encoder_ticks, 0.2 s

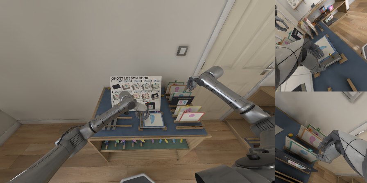R joints 17 66 -10 101 50 -68 32, 628 -567 977, 0 0 -100, 98 -19 0, 18, tips 16 33 134, 25 68 135, 6 68 135, -11 68 131. L joints 44 12 -52 97 62 -75 -28, 518 -134 850, 1 0 -100, 18 98 0, 30, tips 15 -28 134, 26 -74 136, 7 -74 135, -11 -43 71. Torso joints 763. Base. Head -12 41. Camera 138 -20 1469, 73 -15 -67, -20 -98 0
2239,2802,1933,3197,2620,1269,2412,18,16,33,134,25,68,135,6,68,135,-11,68,131,2551,2183,1456,3150,2750,1195,1724,30,15,-28,134,26,-74,136,7,-74,135,-11,-43,71,763,0,0,2048,1914,2520

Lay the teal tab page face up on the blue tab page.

2239,2802,1933,3197,2620,1269,2412,18,15,33,134,25,68,136,6,68,136,-11,68,132,2567,2186,1467,3174,2760,1174,1748,30,15,-27,134,26,-74,136,7,-74,136,-11,-44,70,763,0,0,2048,1914,2520
